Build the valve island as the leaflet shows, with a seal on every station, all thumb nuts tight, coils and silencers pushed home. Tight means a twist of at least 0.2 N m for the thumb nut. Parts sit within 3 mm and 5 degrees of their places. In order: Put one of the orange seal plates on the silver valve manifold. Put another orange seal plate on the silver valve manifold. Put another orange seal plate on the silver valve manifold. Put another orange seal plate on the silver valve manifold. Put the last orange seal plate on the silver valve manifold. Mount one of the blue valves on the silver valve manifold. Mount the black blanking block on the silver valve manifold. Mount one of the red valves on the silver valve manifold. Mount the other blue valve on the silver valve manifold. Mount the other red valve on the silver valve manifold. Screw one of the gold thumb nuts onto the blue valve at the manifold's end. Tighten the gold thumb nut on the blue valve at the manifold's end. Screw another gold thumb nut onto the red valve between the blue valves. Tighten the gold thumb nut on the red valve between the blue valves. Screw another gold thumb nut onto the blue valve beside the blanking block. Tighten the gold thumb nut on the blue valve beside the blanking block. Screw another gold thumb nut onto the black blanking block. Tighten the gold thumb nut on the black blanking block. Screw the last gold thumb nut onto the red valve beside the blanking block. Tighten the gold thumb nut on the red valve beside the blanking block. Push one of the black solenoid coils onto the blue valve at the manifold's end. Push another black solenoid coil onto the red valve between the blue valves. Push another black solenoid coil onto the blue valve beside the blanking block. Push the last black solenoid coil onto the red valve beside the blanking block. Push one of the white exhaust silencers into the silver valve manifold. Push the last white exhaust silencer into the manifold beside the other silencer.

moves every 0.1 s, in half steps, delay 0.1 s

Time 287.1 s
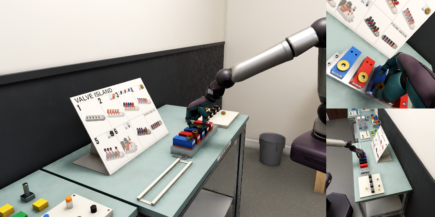C517 R530595495500600500413500550019t514522625i515568625m506544574r490540566l479539559e634504467

R568498516t500501500
R563498539
R545498550i500499500
R519502557t499499500i499491499
R486500538i500487499
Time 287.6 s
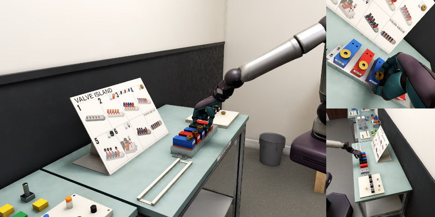C517 R539595497499600500413499550019t516526624i515578626m506544574r490540566l479539559e641500469

R451498510i500495500
R436500485i500499500
R440500461i500501500
R461498449
R488498447t507507500
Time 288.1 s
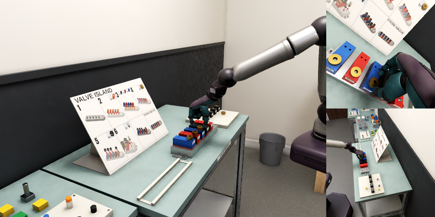C517 R533595500500600500414500550020t509520625i515567625m506544574r490540566l479539559e635503469

R518498461t509512499
R553498490t503506499
R568496516t500501500
R563498539
R545500550t499498500
